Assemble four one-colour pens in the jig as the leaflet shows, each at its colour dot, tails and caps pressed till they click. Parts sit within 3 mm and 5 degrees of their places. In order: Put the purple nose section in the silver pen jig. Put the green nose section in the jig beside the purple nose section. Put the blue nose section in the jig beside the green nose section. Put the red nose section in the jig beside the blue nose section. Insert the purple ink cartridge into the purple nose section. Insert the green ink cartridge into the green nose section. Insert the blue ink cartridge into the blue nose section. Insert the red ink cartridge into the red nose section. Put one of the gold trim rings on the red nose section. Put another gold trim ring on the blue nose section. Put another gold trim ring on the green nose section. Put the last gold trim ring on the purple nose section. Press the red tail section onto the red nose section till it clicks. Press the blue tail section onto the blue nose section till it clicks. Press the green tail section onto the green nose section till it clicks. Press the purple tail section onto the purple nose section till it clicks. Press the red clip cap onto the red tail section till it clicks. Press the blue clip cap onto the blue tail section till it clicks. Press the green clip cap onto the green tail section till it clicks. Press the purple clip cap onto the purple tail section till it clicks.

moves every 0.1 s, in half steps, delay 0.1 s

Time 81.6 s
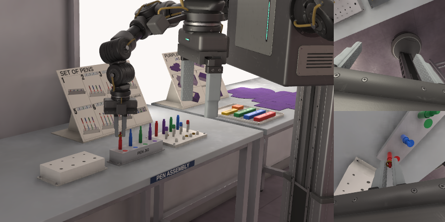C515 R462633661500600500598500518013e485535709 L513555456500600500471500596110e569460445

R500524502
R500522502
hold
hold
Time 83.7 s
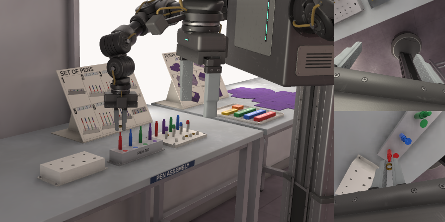C515 R462627661500600500598500518012e486532710 L513555456500600500471500596110e569460445

hold
hold
R500512500492500498500
R500522500484500497500
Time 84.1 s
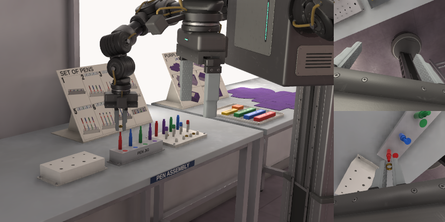C515 R462627661500600500598500518012e486532710 L513555457500600500471500596110e569460445

R500520502486500497500
hold
R500506500
R500512498
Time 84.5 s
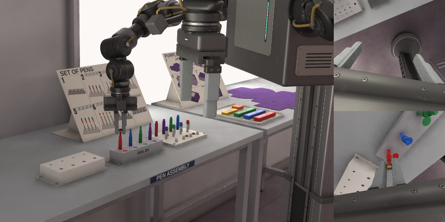C515 R462630661502600492598500518012e488533712 L513555457500600500471500596110e569460445

R500518498
R500520500
R500518502
R502514502
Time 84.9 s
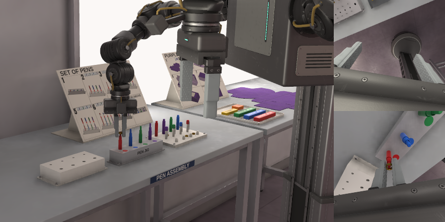C515 R462634660502600493598500518012e488535711 L513555456500600500471500596110e569460445

R502510500
R500508500e497498497
R500510500
R500512500
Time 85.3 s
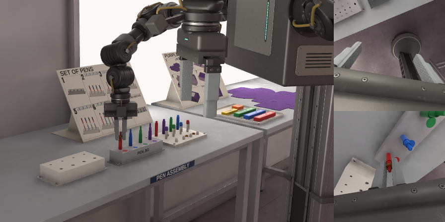C515 R462636661502600492598500518012e488535711 L513555457500600500471500596110e569460445

R502516500
R500516500
R500510500
hold
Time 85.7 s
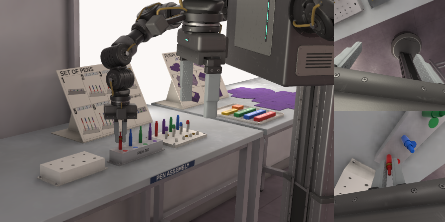C515 R462638661502600493598500518013e487536710 L513555456500600500471500596110e569460445

hold
R500500500500500500515
R500500500500500500512
hold
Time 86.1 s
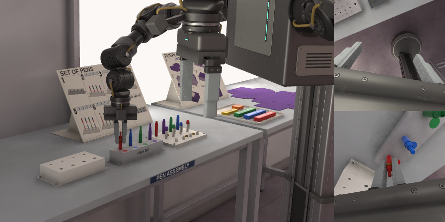C515 R462639661502600492598500518014e487536710 L513555456500600500471500596110e569460445

hold
R500498500
R500480500
R500458500
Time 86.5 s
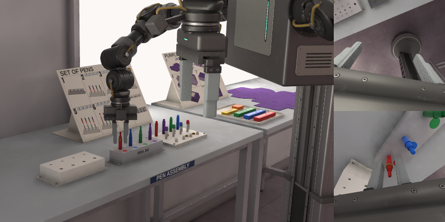C515 R462639661502600492598500518025e487536710 L513555457500600500471500596110e569460445

R500432500500498500500
R505420507500494500500
R523438538502486500500
R544472571502480500500
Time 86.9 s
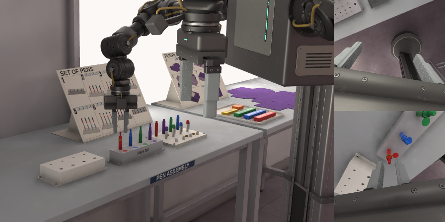C515 R463625661501600492598500521025e491529715 L513555456500600500471500596110e569460445

R558498594502478500500
R560508601502478500500
R562512601502476500500
R561510599502476500500
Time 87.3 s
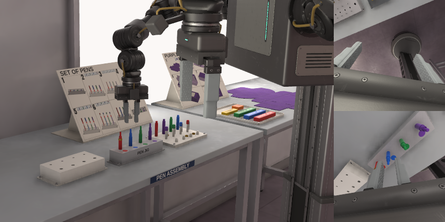C515 R472624677502600494594500534025e502525724 L513555457500600500471500596110e569460445

R561510597502476502500
R561510599503476503500
R562510601504478501500
R561510599502478500500
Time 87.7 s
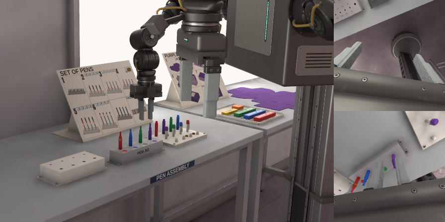C515 R484626697502600496587501549025e519519733 L513555456500600500471500596110e569460445

R560510601502476500500e567468521
R559514597502476502500e562472515
R554526591502478502500
R549542584502478502500
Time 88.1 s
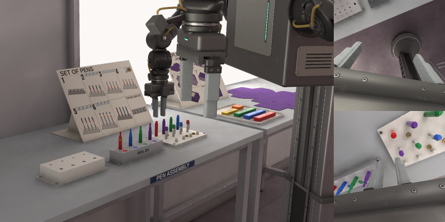C515 R496629717502600498578500562025e532513737 L513555457500600500471500596110e569460445

R533566556504478501500
R516584528504478501500
R503576507502482500500
R500556502502488500500
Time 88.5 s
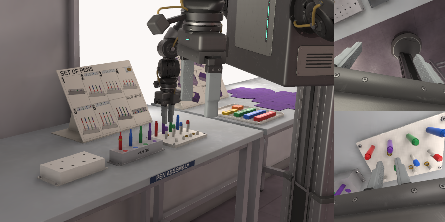C515 R504643730501600500566500575025e527517736 L513555457500600500471500596110e569460445

R500526498
R502508498
hold
hold
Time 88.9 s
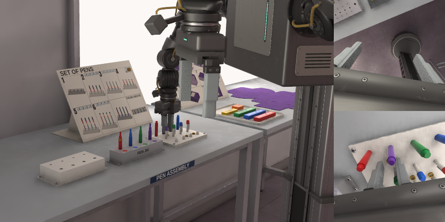C515 R503648730501600500564499577025e524519735 L513555457500600500471500596110e569460445

hold
R498512500500500502500
R498522500
R500522500
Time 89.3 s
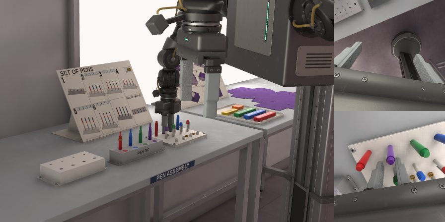C515 R503649730500600500564500577025e524520735 L513555457500600500471500596110e569460445

R500512500
hold
hold
R500500500500500500476
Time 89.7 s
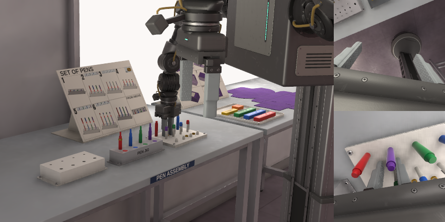C515 R503652730500600500564500577025e522522734 L513555457500600500471500596110e569460445

hold
hold
hold
R500496500
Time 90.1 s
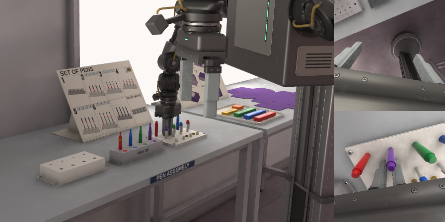C515 R503652730500600500564500577013e522522734 L513555457500600500471500596110e569460445

R500480500
R500460498
R497432493
R493414484
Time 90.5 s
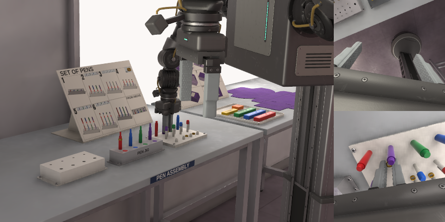C515 R503644729500600500564500577012e527517736 L513555457500600500471500596110e569460445

R476422458
R460442430
R446464409
R443476404
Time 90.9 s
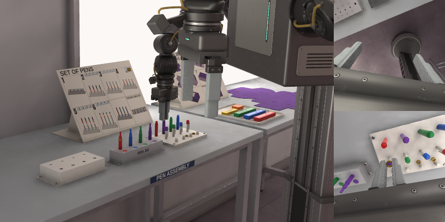C515 R497631717499600500564500577012e530513736 L513555456500600500471500596110e569460445

R441482401
R445480402
R446480400
R447480403
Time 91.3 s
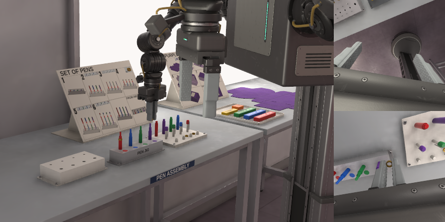C515 R485627698500600500564500577012e518520733 L513555457500600500471500596110e569460445

R444480400e418528464
R443480402
R444482408
R454490419
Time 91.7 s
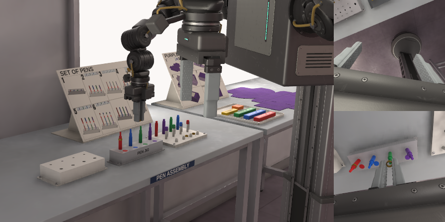C515 R475624680500600500564500577012e506524727 L513555457500600500471500596110e569460445

R471508445
R487524475
R499524496
hold
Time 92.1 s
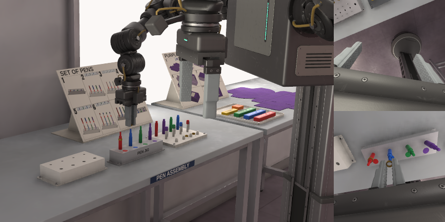C515 R470626671500600500564500577012e495529718 L513555456500600500471500596110e569460445

hold
hold
hold
R500506498
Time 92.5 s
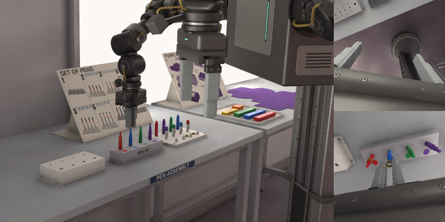C515 R470627671500600500564500577012e495529719 L513555457500600500471500596110e569460445

R500514500
R502520500
R500522500
R500518500
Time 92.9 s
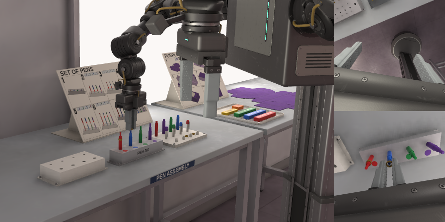C515 R470630671500600500564500577012e494530718 L513555457500600500471500596110e569460445

R500512500
R500508500
R500510500
R500512500
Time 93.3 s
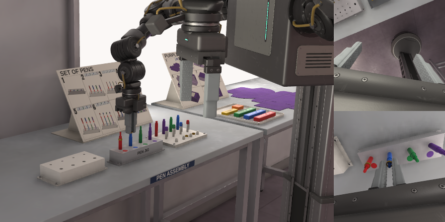C515 R470632671500600500564500577012e494531717 L513555456500600500471500596110e569460445

R500514500
R500512500
R500510500
R500506500
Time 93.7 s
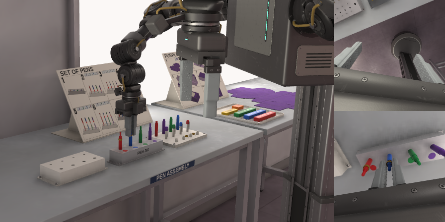C515 R470635671500600500564500577012e494533717 L513555457500600500471500596110e569460445

hold
hold
R500500500500500500514
R500502500500500500512
hold
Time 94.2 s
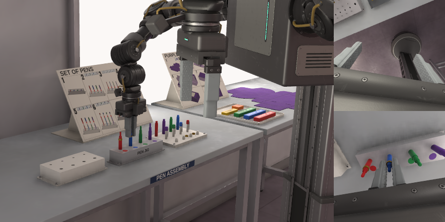C515 R470635671500600500564500577018e494533717 L513555457500600500471500596110e569460445

hold
R502496500
R502478500
R502454500
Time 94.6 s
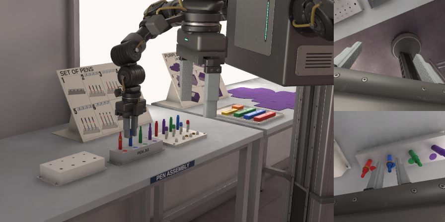C515 R470635671500600500564500577024e494532717 L513555457500600500471500596110e569460445

R503426503500498500500
R512412513
R536432541500496500500
R563466571500494498500
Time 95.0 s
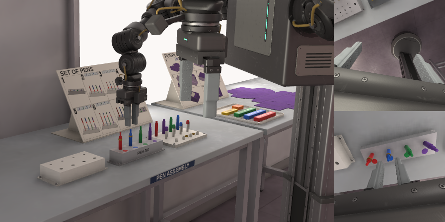C515 R472621672499600500563500578024e499525723 L513555456500600500471500596110e569460445

R581492589500494498500
R583500591498494500500
R582500593498494500500
R581498591500494500500
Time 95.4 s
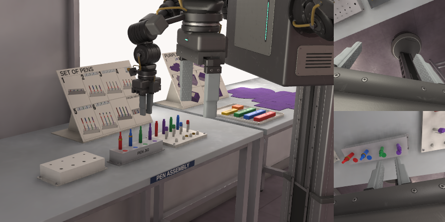C515 R487619690500600500560500580024e521517734 L513555457500600500471500596110e569460445

R581498589500496500500e610456530
R581500589500496500500e612460522
R580500587500494500500
R581502591500494500500
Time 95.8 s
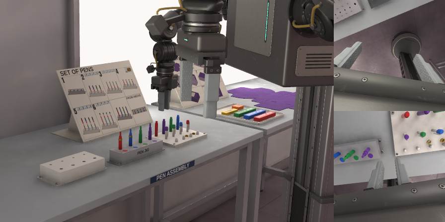C515 R503618708500600500557500582024e542509738 L513555456500600500471500596110e569459445

R579512589500494500500
R574526583500494500500e568480498
R558558564
R538588543500496500500
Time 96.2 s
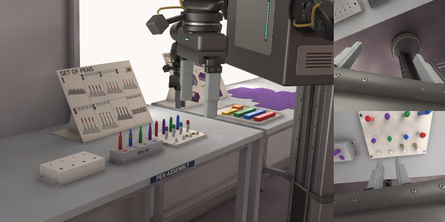C515 R519622725500600500553500585024e555505738 L513555457500600500471500596110e569460445

R518604522500494500500
R506604511502494500500e395548496
R498582502502496500500e391540491
R500558498500498500500e417534488
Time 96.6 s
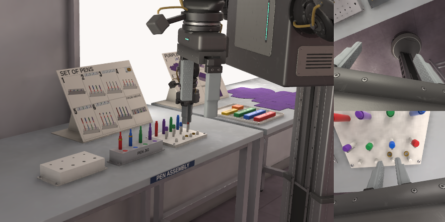C515 R522642729500600500550500587024e537514738 L513555457500600500471500596110e569460445

R500528498
hold
hold
hold
